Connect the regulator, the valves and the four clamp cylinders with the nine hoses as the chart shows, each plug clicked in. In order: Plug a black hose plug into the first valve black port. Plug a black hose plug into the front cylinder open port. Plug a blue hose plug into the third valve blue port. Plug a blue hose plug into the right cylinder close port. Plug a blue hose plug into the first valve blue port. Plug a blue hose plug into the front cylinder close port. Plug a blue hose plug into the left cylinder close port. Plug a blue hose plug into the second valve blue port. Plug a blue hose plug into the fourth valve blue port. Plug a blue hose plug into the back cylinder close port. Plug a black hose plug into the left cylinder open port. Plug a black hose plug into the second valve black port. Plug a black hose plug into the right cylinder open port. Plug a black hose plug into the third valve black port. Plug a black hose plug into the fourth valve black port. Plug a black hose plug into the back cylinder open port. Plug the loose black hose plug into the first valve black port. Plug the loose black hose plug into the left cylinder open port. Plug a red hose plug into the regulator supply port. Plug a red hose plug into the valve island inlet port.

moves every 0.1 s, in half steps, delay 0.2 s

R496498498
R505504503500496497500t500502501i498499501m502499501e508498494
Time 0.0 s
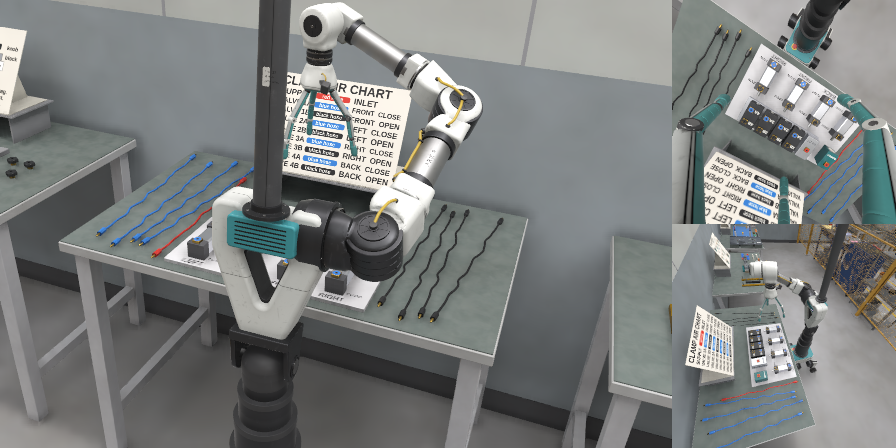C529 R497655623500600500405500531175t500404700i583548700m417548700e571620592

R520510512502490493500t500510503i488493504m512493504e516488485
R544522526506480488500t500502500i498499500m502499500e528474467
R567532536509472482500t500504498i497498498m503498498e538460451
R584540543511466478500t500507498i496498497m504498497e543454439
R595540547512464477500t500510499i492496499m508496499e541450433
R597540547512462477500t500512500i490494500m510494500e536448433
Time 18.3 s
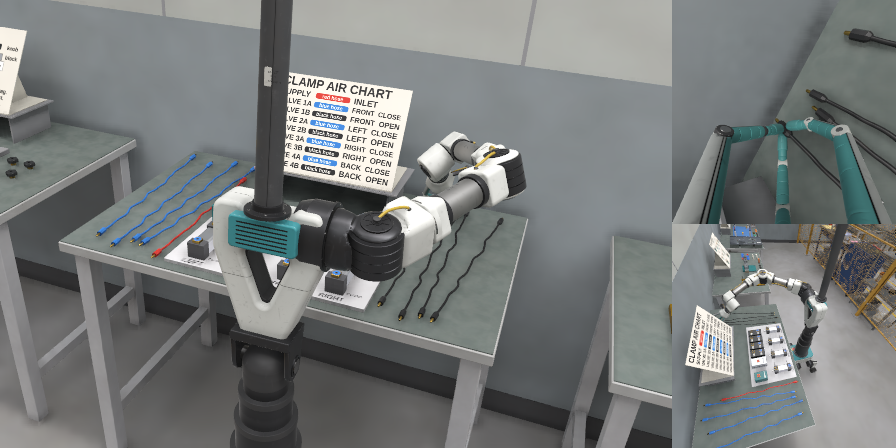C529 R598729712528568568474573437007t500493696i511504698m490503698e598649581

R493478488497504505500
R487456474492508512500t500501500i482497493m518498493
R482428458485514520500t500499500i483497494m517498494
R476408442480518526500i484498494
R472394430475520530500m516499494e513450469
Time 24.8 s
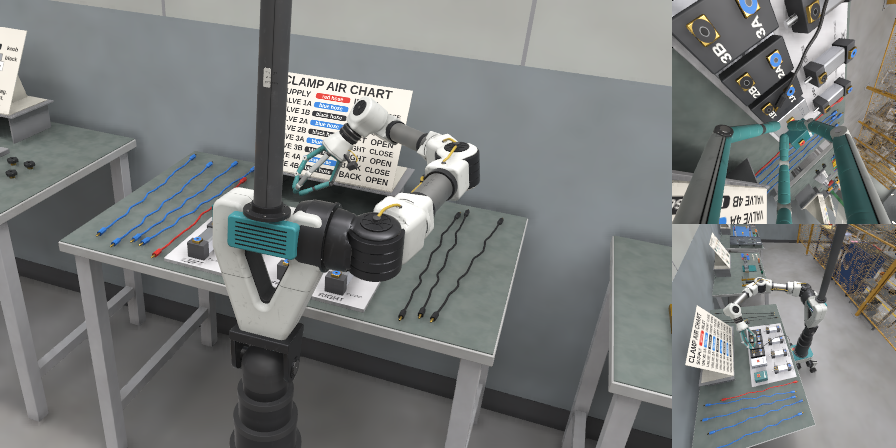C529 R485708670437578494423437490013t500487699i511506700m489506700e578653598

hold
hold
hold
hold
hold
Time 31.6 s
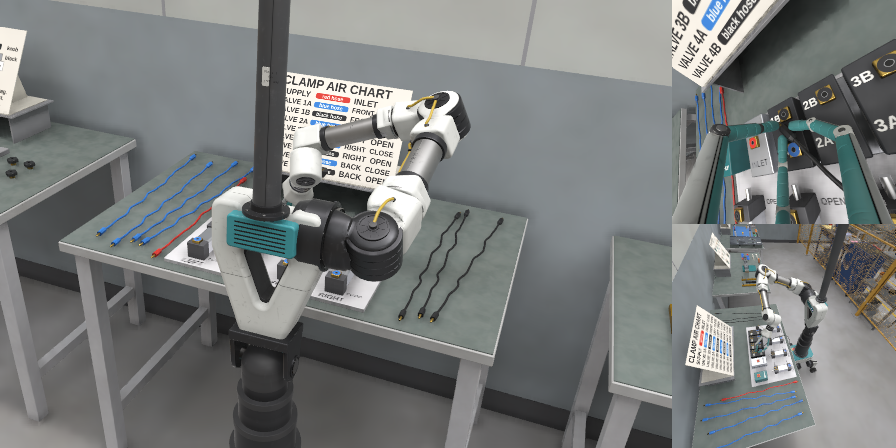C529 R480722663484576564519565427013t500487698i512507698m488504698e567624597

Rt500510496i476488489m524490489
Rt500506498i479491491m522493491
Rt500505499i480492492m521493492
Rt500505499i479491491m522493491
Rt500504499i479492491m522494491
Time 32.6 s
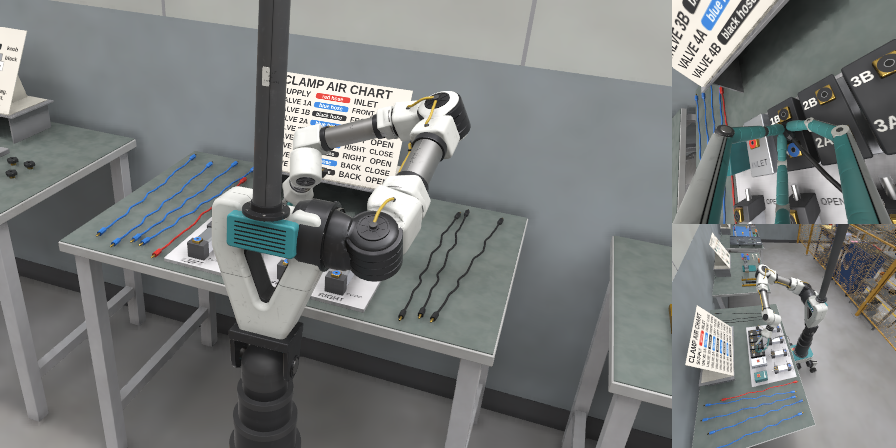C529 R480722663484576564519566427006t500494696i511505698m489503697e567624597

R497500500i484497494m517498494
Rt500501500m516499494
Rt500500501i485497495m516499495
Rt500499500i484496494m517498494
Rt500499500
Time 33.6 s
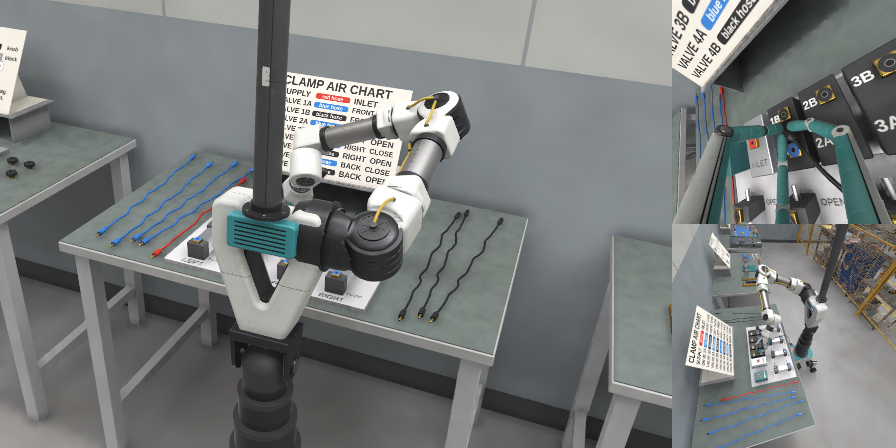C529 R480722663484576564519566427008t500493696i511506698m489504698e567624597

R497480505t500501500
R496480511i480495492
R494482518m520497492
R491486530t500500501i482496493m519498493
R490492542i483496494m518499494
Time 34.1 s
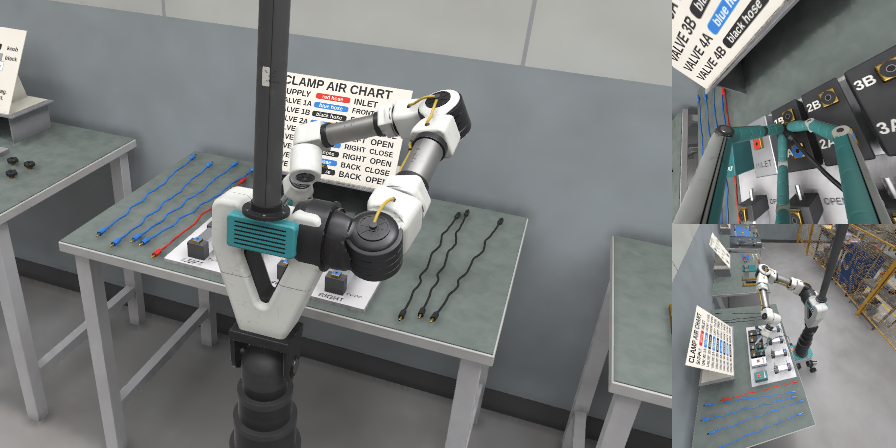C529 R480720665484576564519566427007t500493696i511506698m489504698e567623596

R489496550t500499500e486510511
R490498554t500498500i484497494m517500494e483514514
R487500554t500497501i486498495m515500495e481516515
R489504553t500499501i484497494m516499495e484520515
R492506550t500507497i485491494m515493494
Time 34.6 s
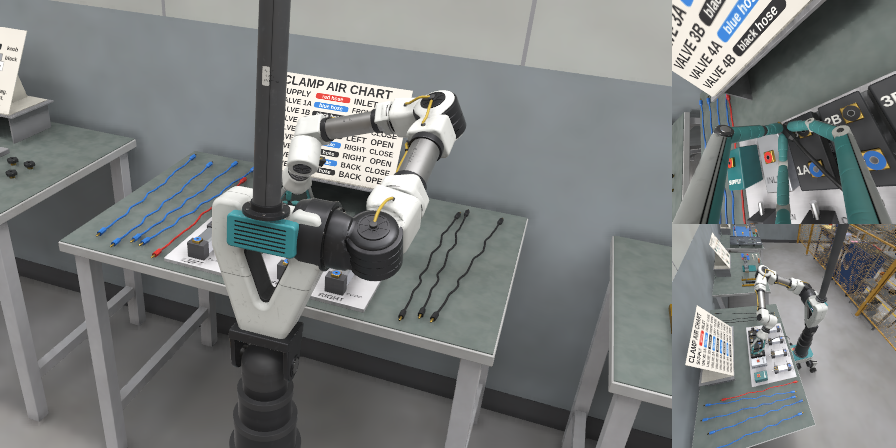C529 R479719673484576563519565427009t500492697i511506698m490504698e565624598

R495508548
R497508541503500500500t500505498i485492494m514494495
R499510540t500502499i485494494
R498506535t500503499i484494494m516496494
R498506530t500503499i484495494
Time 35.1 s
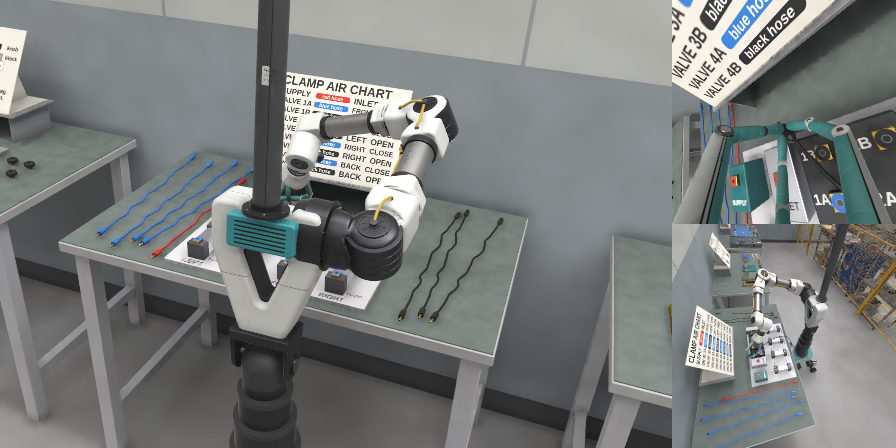C529 R478721684484575564519566427007t500493696i511505698m490503697e561628601

R497504518t500504499i483495494m517496494
hold
hold
Rt500503499m517497494
Rt500502499
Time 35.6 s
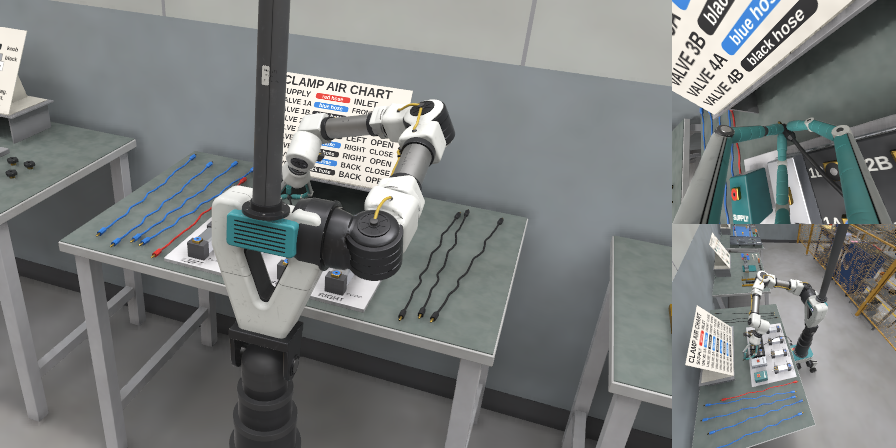C529 R478722689484575564519566427007t500493696i511505698m490503698e560631602

Ri484495494m517498494
Rt500501500
Rt500502500i483495494
Rt500503499i482494493m519497493
Ri482495493
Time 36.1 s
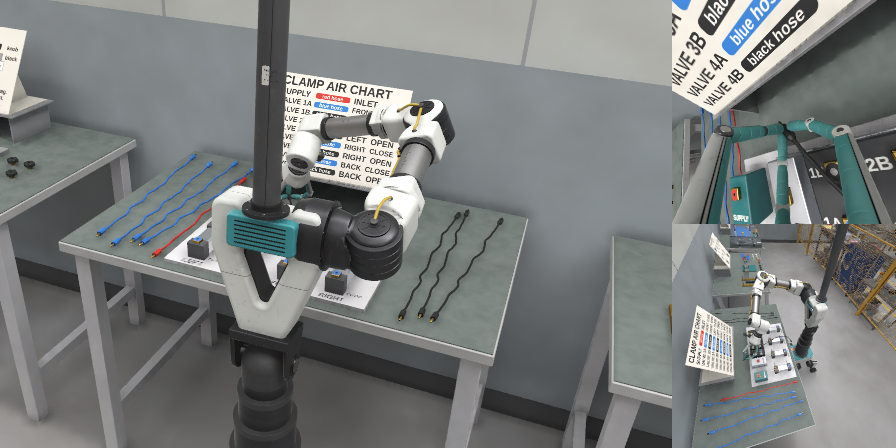C529 R477722689484575564519566427007t500493696i511505698m490503698e560631602

Rt500502500i483496494m517499494
Rt500501500
Rm518498493
Rt500499500i484496494m516499494
Ri485497495m515500495
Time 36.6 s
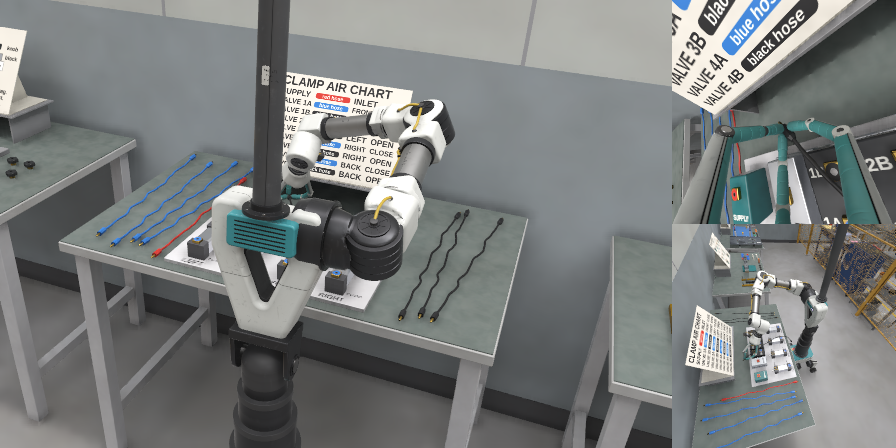C529 R478722689484575564519566427007t500493696i511506698m490503698e560631602

Rt500499501i486497495
Rt500501500i483495493m518498493
Ri481495493m519498493
Ri482495493m518498493
Ri484496494m517499494
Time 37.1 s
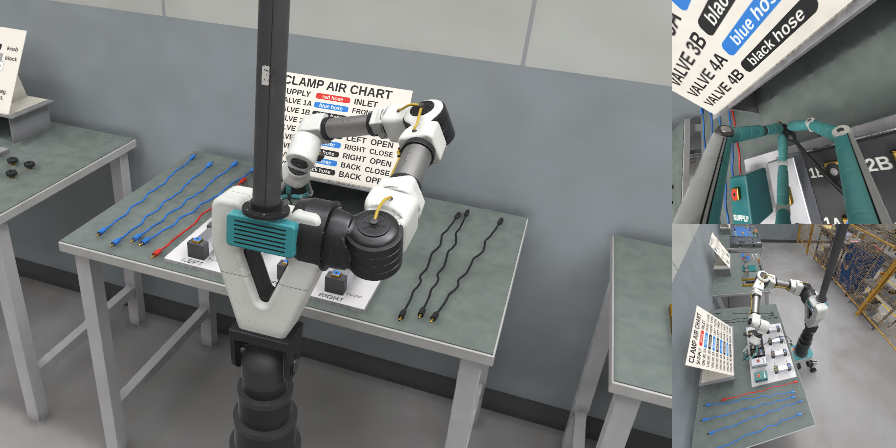C529 R478722689484575564519566427008t500492697i511506698m490503697e560631602

Rt500499500
hold
Ri482495493
Rt500502499i480494492m519498493
Rt500504499i479494491m521497492
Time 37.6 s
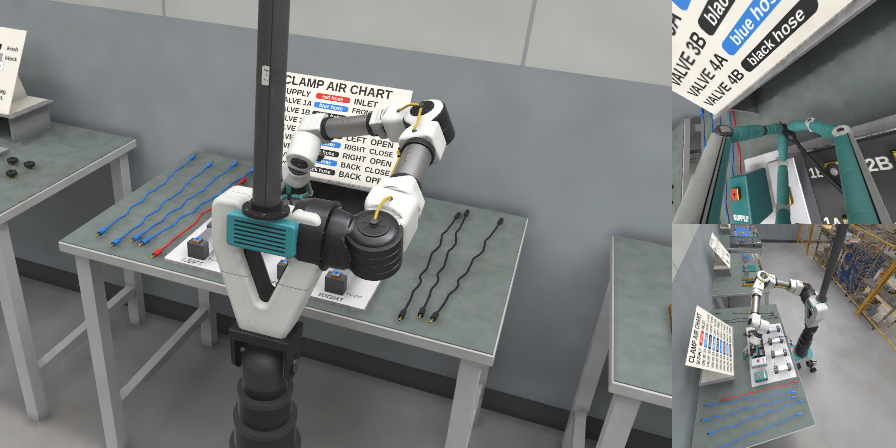C529 R478722689484575564519566427008t500491697i511506698m490503697e560631602

Ri478493491m522497492
Rt500504499i477493491m523497491
Rt500503499i479494492m521498492
Rt500501500i480495493m520498493
Ri481495493m519499493
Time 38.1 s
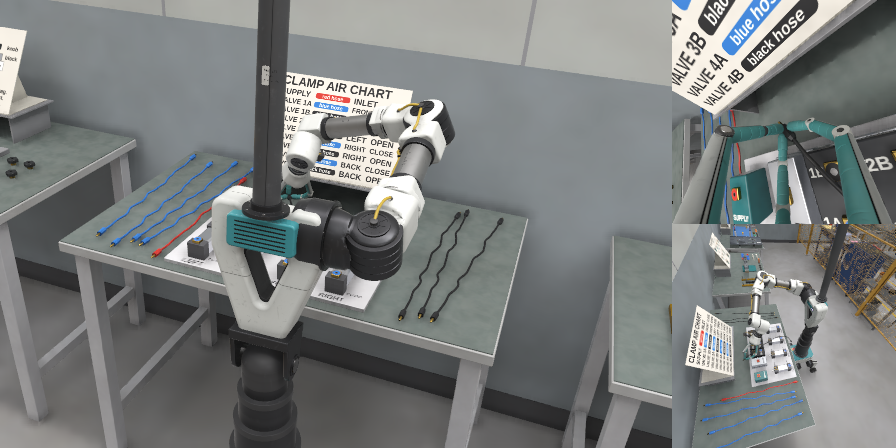C529 R478722689484575564519566427007t500493696i511506698m490503697e560631602

Rt500499500i482496493
Rm518499494
Rt500506498i473491488m527495489
Rt500514495i465486482m535490483
Ri464486482m536490482
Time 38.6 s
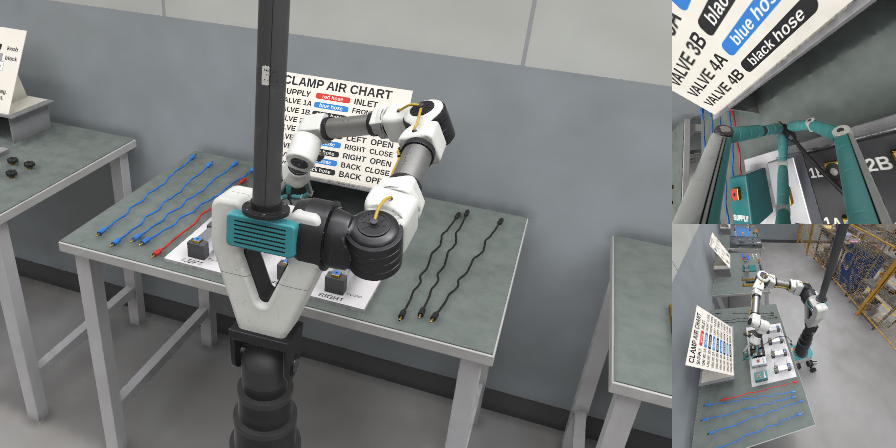C529 R478722689484575564519566427008t500492696i511506698m490504697e560631602

Ri464486481
Rt500510496i463486481m537490481
hold
Rt500509496
hold
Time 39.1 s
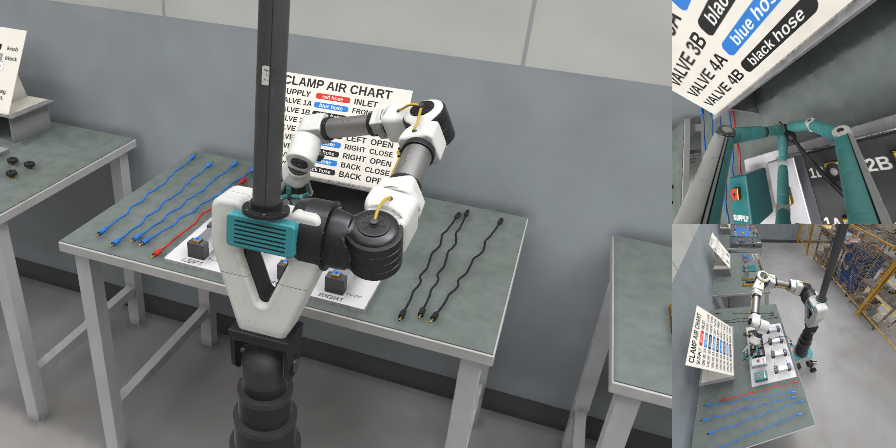C529 R478722689484575564519566427005t500495695i511506698m491503697e560631602

Rt500508497
Ri462486480m538490481
hold
hold
Rt500507498m538491481
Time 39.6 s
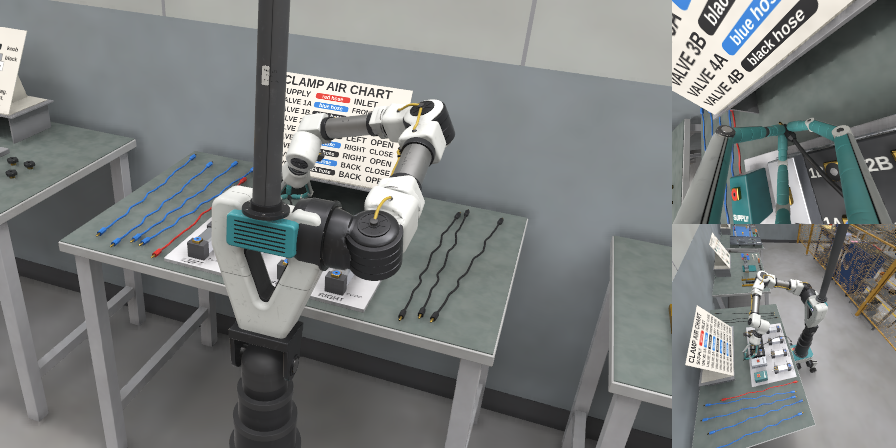C529 R478722689484575564519566427005t500495695i511506698m491503697e560631602

hold
hold
R499504498
R499510498t500505498i471489486m530493486
Rt500502499i490496496m511498496
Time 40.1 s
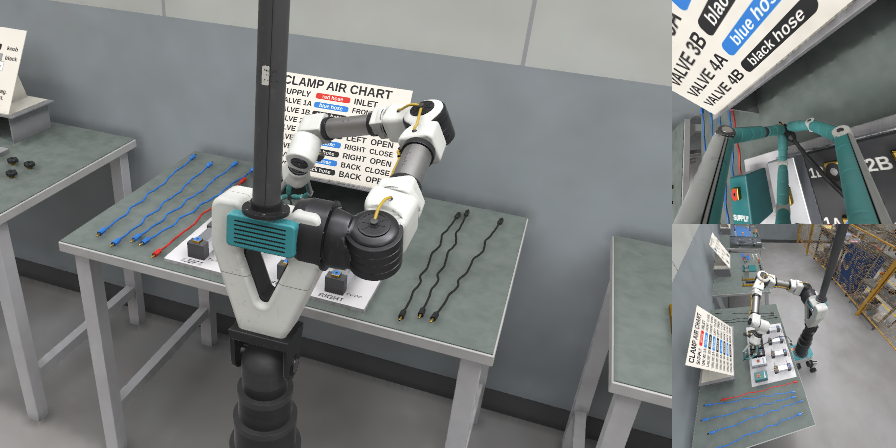C529 R478722689484575564519566427005t500495696i511506698m491503697e560631602

R497506497t500499500i501500500m499500500
Rt500499500i501501500m499501500
Rt500498500i501501500m499501500
Rt500497500i501501500m499501500
Rt500493501i504503500m496503500
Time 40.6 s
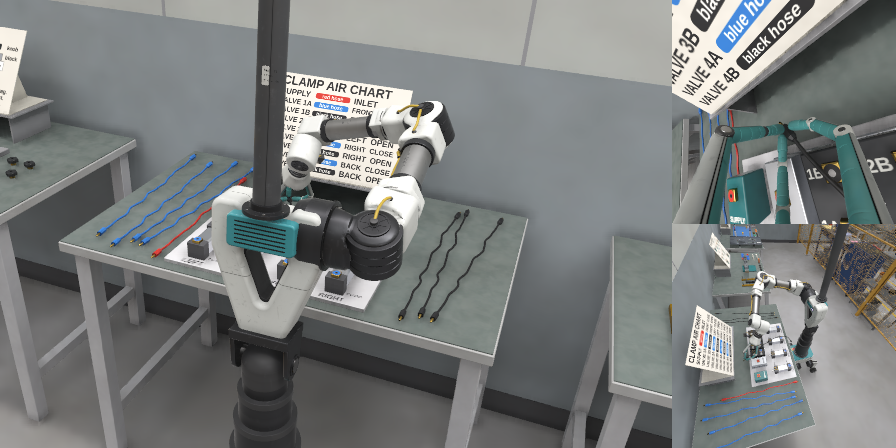C529 R478723689484575564519566427009t500494696i513507698m488504698e560632603

Rt500490503i505503501m495505501
Rt500491503m495504502
Rt500493502m497503501
Rm498502501
R499502496504502502500
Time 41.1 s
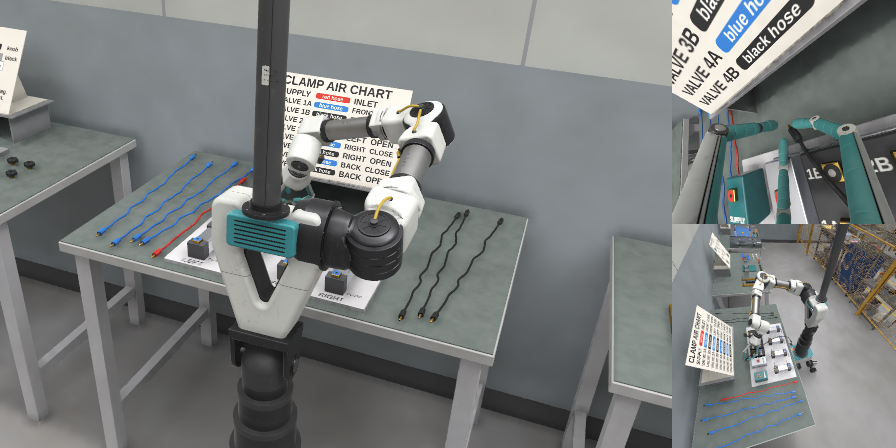C529 R478723689484575564519566427026t500482699i518510699m483509699e560632603

R499504493510504502500e499496498
R500508490515506503500t500499500e497498503
R498506488518506503500e498500501
R497508487518506503500
R498508488518506503500
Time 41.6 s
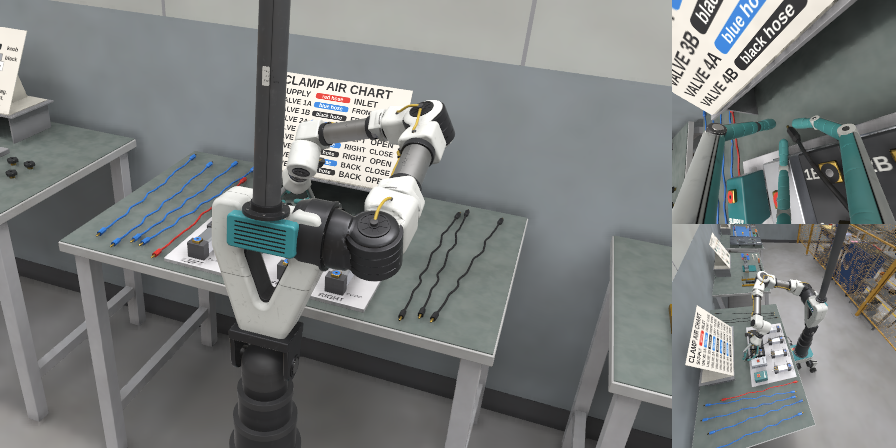C529 R478724688484572568517569430029t500479699i518510699m481510699e560632602

Rm499504501
Rm498506501
Rm498508501
Rm497509501
Rm497510502
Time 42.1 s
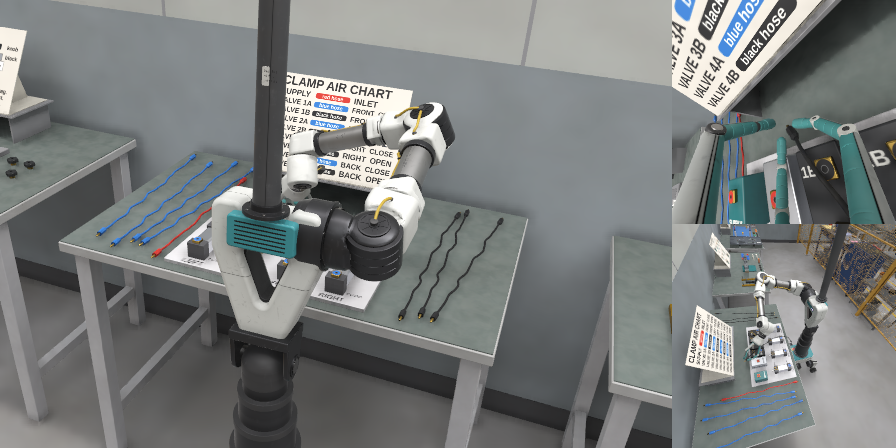C529 R478724687485564575513577437027t500478699i518510699m483505699e560633603

Rm497511502
Rm496512502
R497500497m496513502
R497498497498500501500m496513502
R500494497492500506500m495514502e511494494
R504494499484500513500t500501500i498499500m502503500
R507496502475502520500t500505499i492496498m508497498
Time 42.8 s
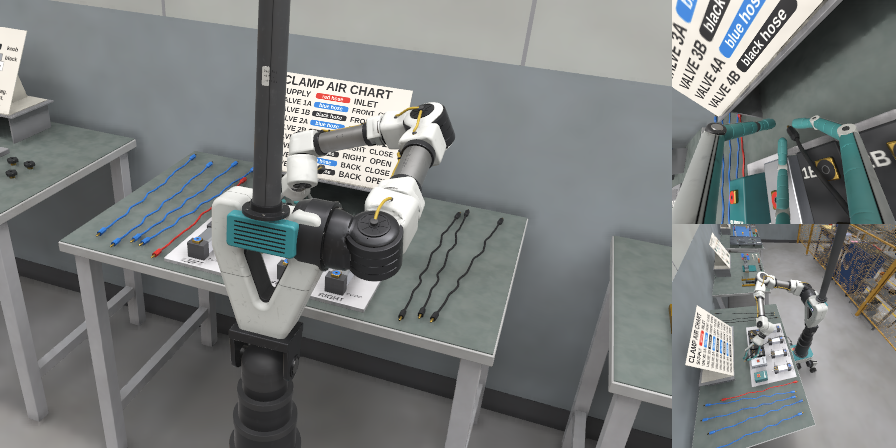C529 R478724687485564575512577437028t500478699i518510699m483507699e560633603

R509498505469502528500t500508498i489494497m512493497
R509496508467502532500t500499501i503502501m497501501
R511496507465502533500i507504502m493503502
R512496508465502533500i507504502
R512498508467502532500t500499500
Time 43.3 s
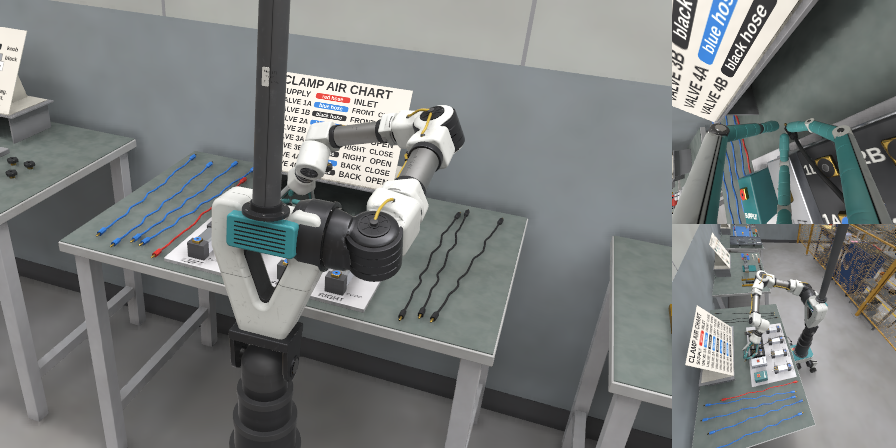C529 R479724687478572566502568427012t500485698i510506697m491506697e567634600

R512498508470502532500
R507502505474502529500t500501500
R503504500482502519500
R497508497490500510500
R492510493
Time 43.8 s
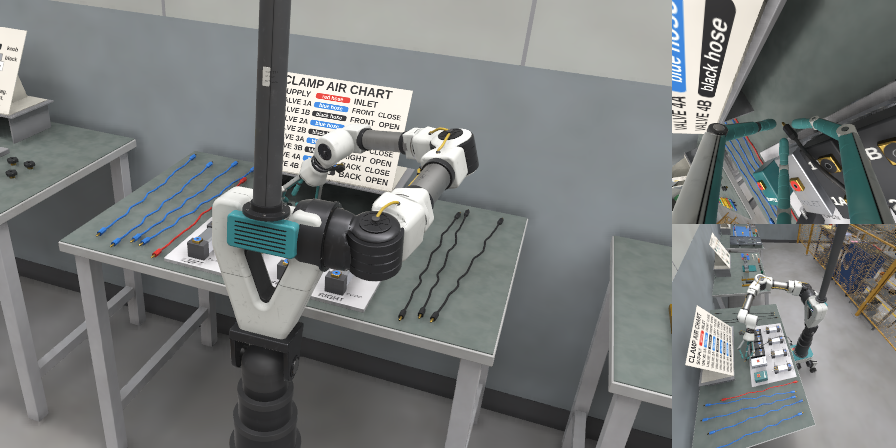C529 R481725688460579547486545412027t500480699i518510699m483510699e576647598

R491510492
R490510490
R491510492e497500503
R492508493
R493504495
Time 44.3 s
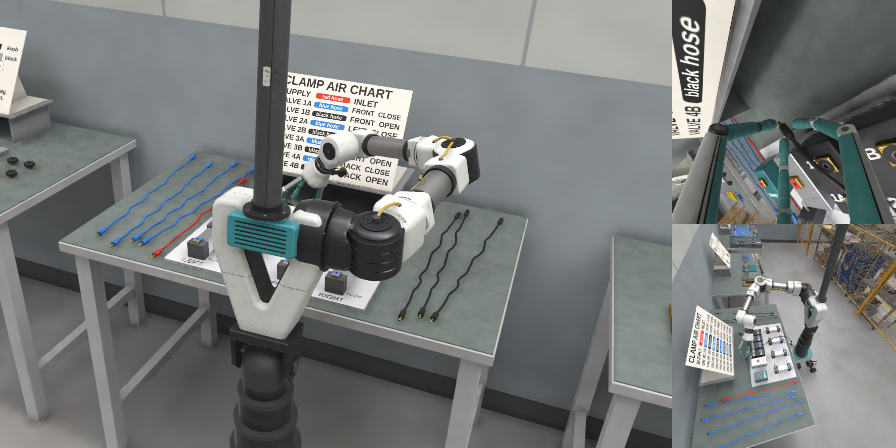C529 R480726687456579543484541410027t500480700i518510699m483510699e577651598

hold
hold
hold
R496498501
R494498502
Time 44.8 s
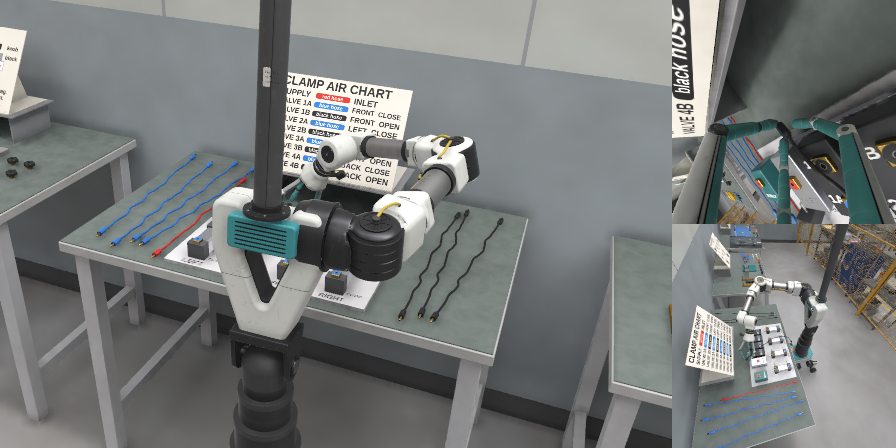C529 R479728686456579543484541410027t500480700i518510699m483510699e577650598

hold
hold
R497498500
Rt500505500i496498500m504498500
hold
Rt500505500i496498500m504498500
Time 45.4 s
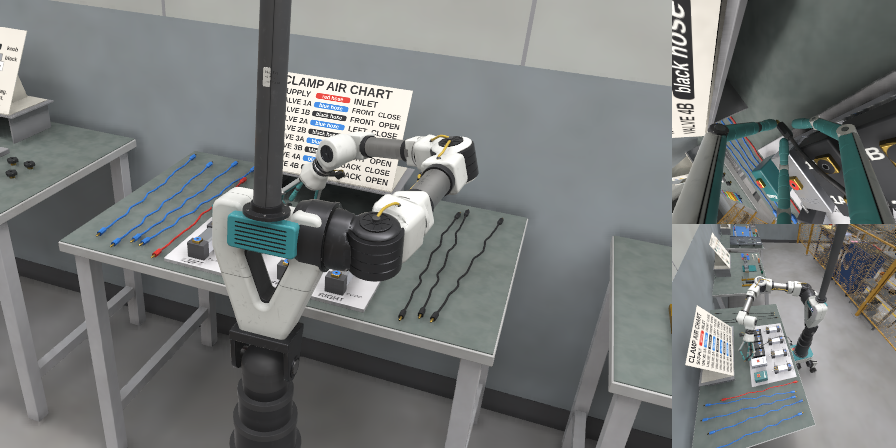C529 R479728686456579543484541410026t500481700i517510699m483510699e576650599

Rt500505500i496498500m504498500
Rt500505500i496498500m504498500
Rt500505500i496497500m504497500
Rt500503498i496497498m504497498
Rt500506497i491494496m509494496
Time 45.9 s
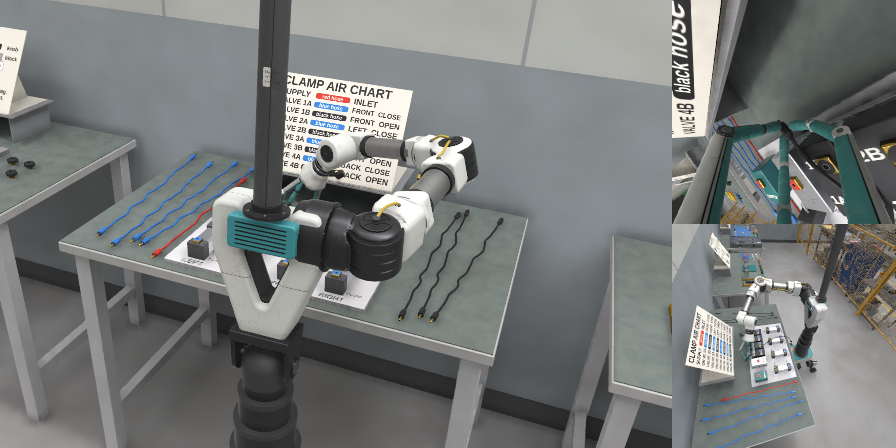C529 R479728687456579543484541410013t500489700i512508700m488507700e576650599

Rt500507497i489494495m511494495
hold
hold
hold
Rm510496496
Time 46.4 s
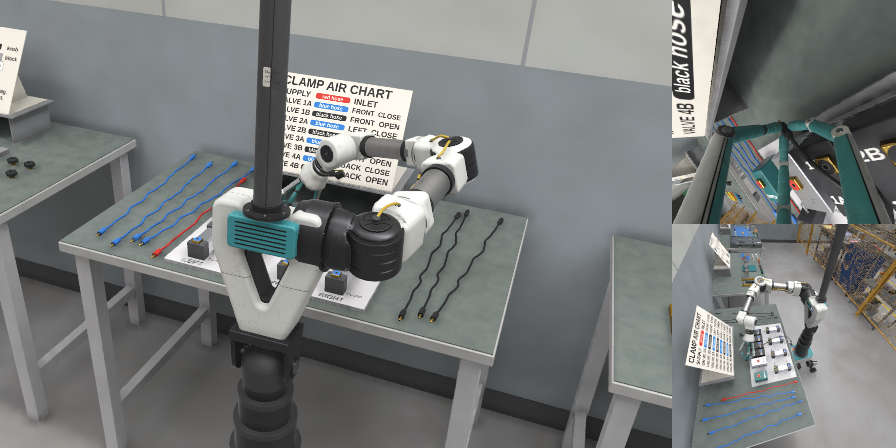C529 R479728687456579543484541410011t500490699i512506699m489506699e576650599

hold
hold
hold
hold
hold
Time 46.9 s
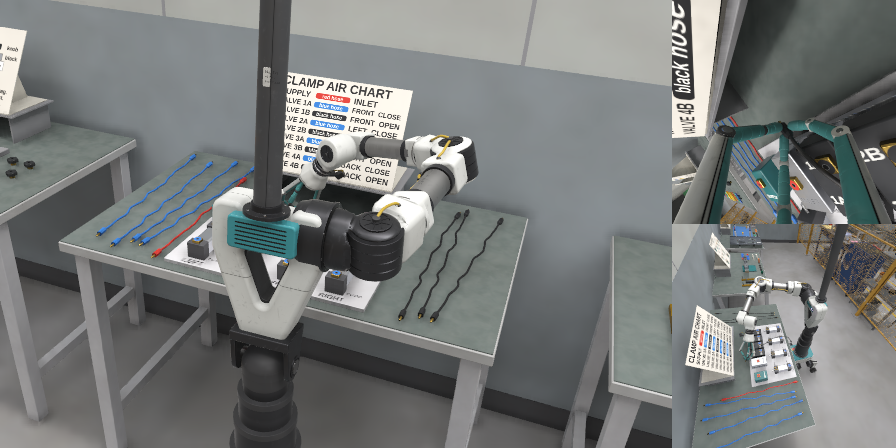C529 R479728687456579543484541410010t500491699i512506699m490506699e576650599

Rt500505498i489496496
Rt500510497i482492493m516492494
Rt500519492i471486486m527485487
Rt500524489i464481481m534481482
Ri464481480m535482481
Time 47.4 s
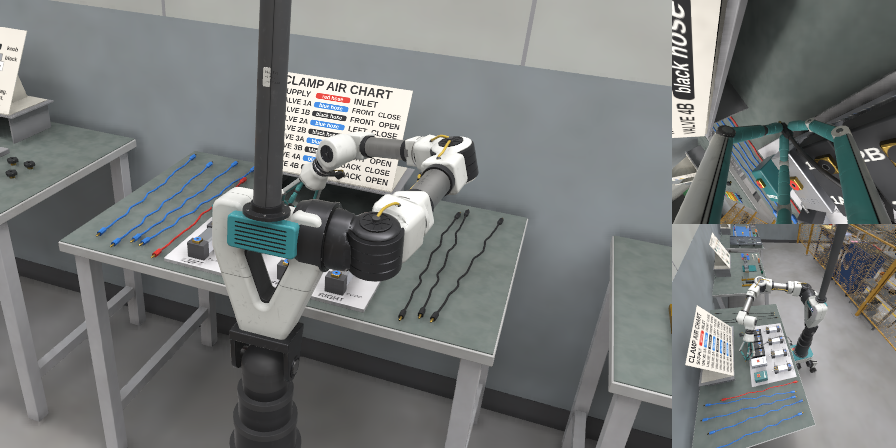C529 R479728687456579543484541410009t500492698i511507699m490506699e576650599

Rt500521491i463479480
Rt500520492m535484482
Ri465477480m536485482
hold
Rt500519492m536486481
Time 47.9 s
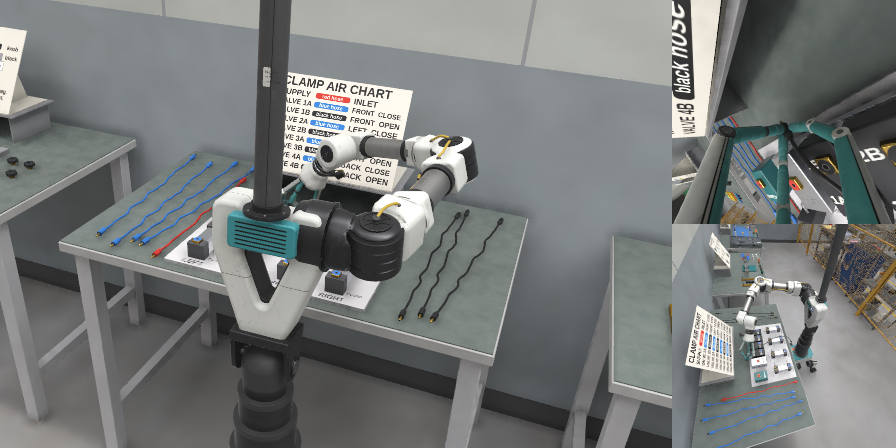C529 R479728687456579543484541410007t500495696i510509699m490504698e576650599

hold
Ri465478480m537487481
hold
hold
Rt500519493m537488482
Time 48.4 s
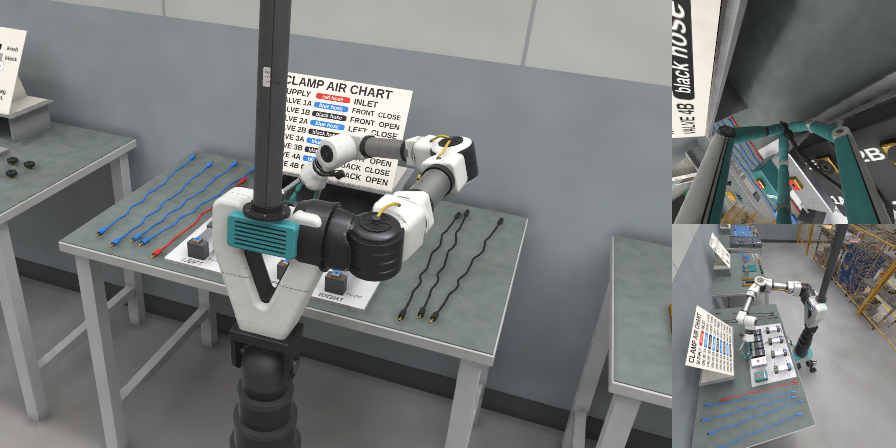C529 R479728687456579543484541410007t500494697i511508699m491505698e576650599

hold
hold
Rt500518493m537488481
hold
hold
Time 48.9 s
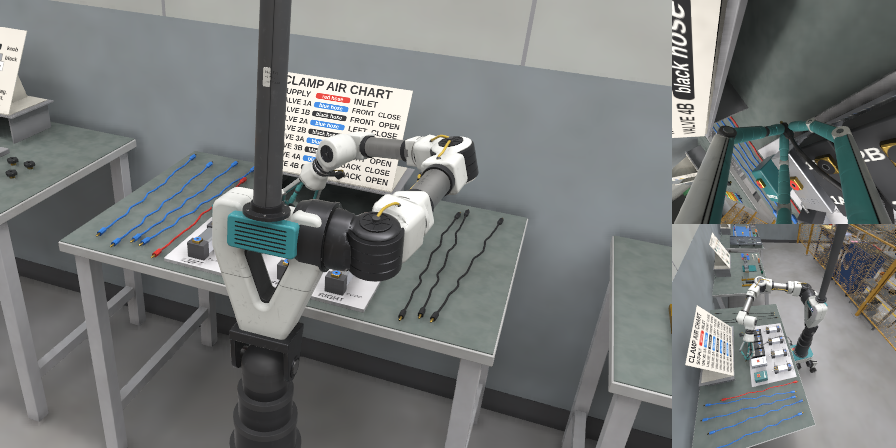C529 R479728687456579543484541410007t500495697i511508699m491506698e576650599

hold
Ri461482479m535486482
Rt500517493i458486479m532483483
Rt500515493i469492486m513479491
Rt500510497i479498493m504482496
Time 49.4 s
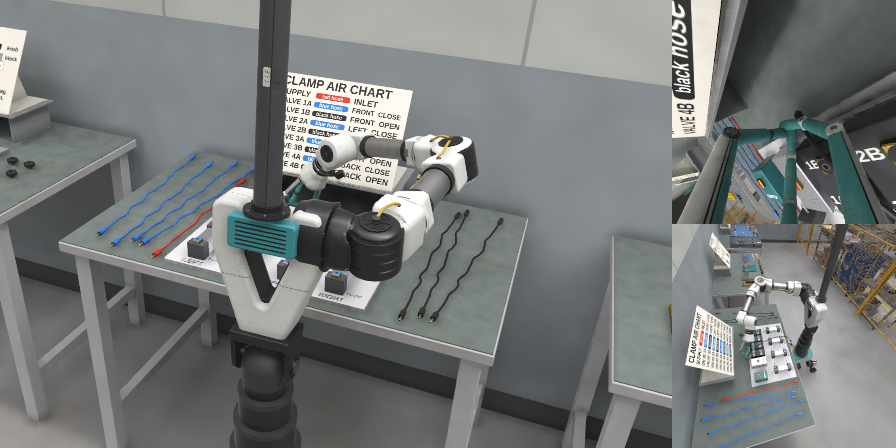C529 R479728687456579543484541410011t500508692i501490692m517506689e576650599

Rt500486509i508515510m478498512
Rt500488509i505514509m480497512
Rt500491507i502513507m482496510
Rt500499501i491507500m494492502
Rt500511494i477499490m507484493
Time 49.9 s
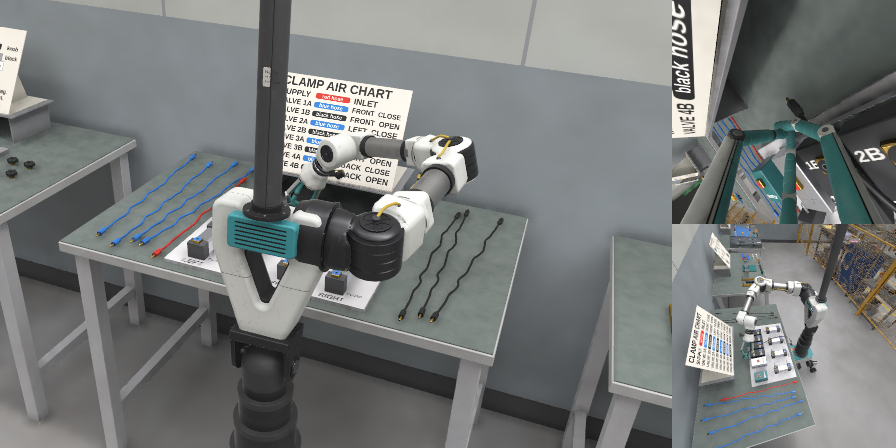C529 R479728687456579543484541410010t500506697i501488696m516503694e576650599

Rt500521488i465492481m518478484
Rt500521489i466492481m517478484
Rt500487506i507516506m476501509
Rt500482508
Rt500483507
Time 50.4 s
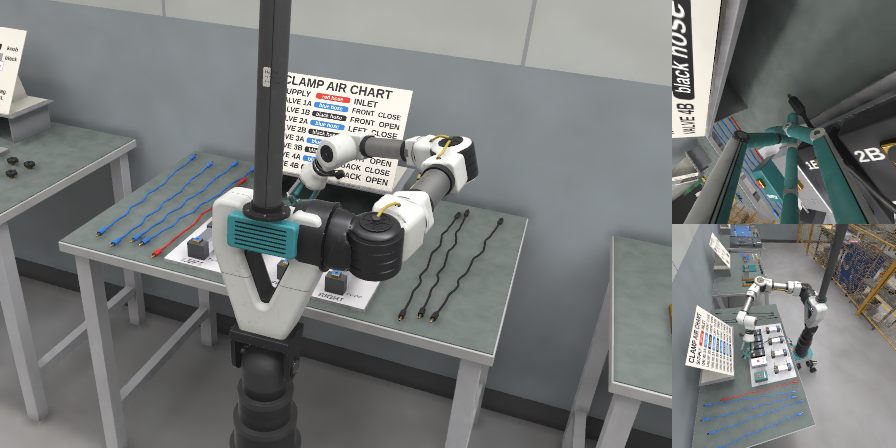C529 R479728687456579543484541410031t500516692i488481690m528498687e576650599

hold
Rm482499505
hold
hold
hold
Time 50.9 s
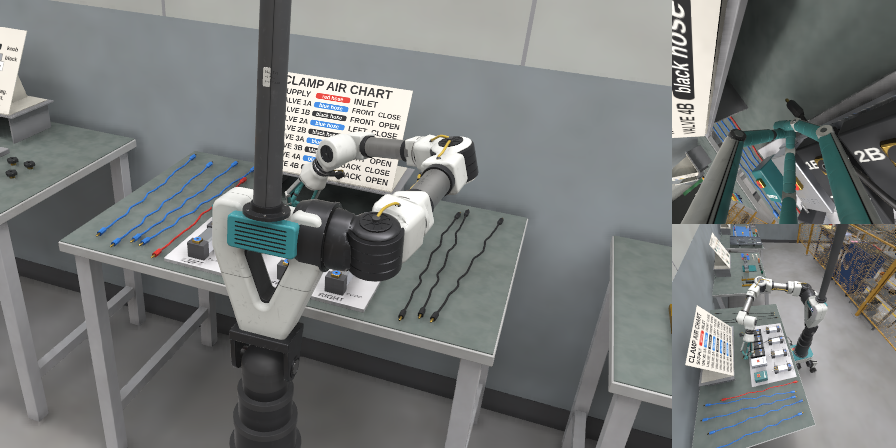C529 R479728687456579543484541410010t500506697i501488697m515503694e576650599

hold
hold
hold
hold
hold
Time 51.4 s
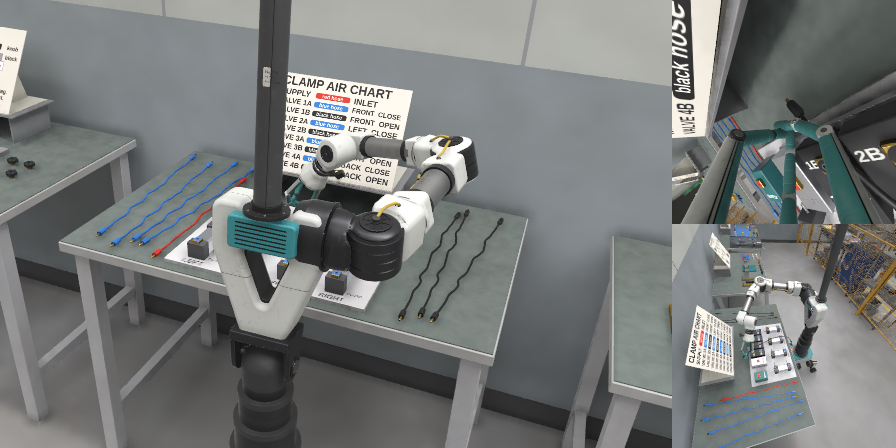C529 R479728687456579543484541410009t500506697i501488697m515503694e576650599

hold
hold
hold
hold
R497492497496504501500
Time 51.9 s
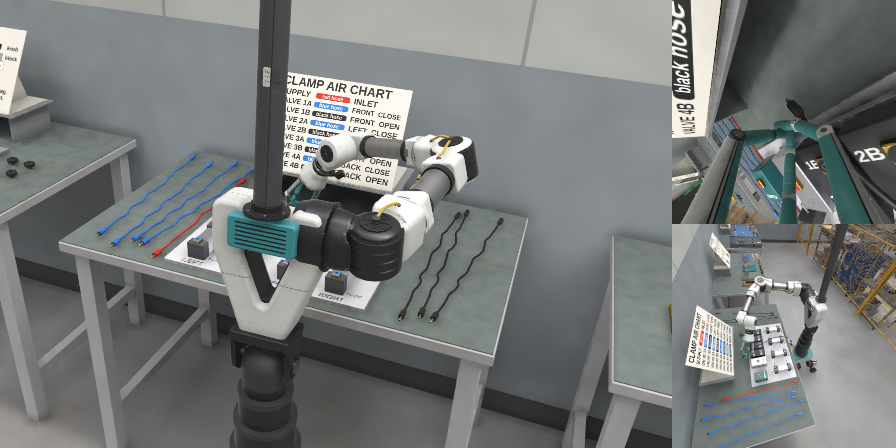C529 R479728687456579543484541410009t500506697i501488697m515503694e576650599

R497482497490508500500
R499468498483514501500
R497456497476518502500
R497452497473522501500
R495452497471522503500
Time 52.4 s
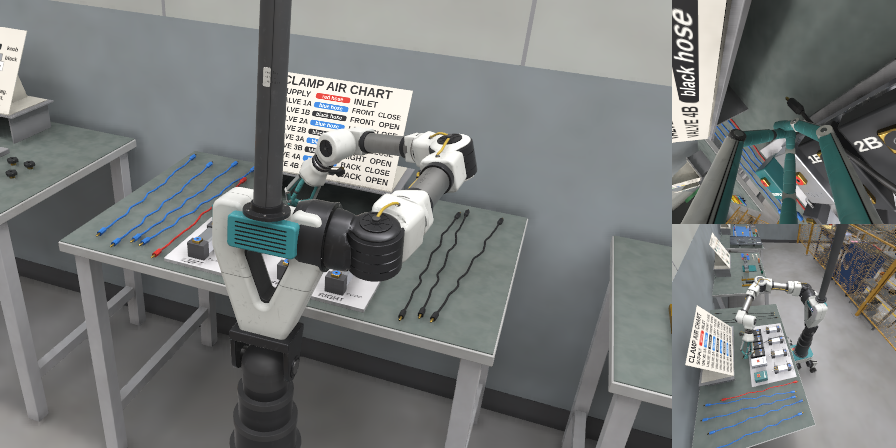C529 R479725686458581541480535409009t500506697i501488697m515503694e575649599

R496458495470524501500
R499462493471524503500
R501470489471522503500
R503474487471522503500
R503476485471522503500
